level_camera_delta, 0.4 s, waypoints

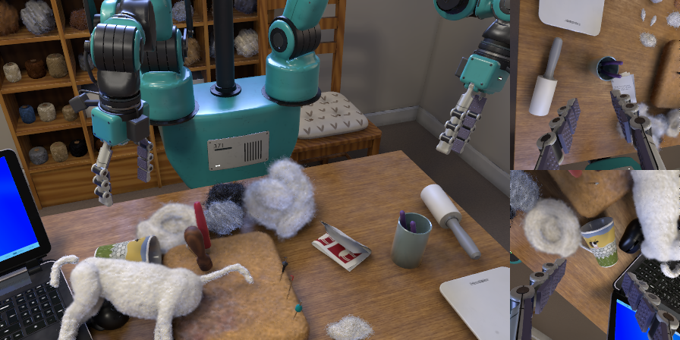R -232 502 651, -11 99 -1, -53 -7 -84, 80. L 380 464 737, -28 93 -23, -72 -36 -59, 46. Camera 704, 0 58 81, 100 0 0

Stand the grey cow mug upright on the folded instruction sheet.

R501531491504446505511 L500500500
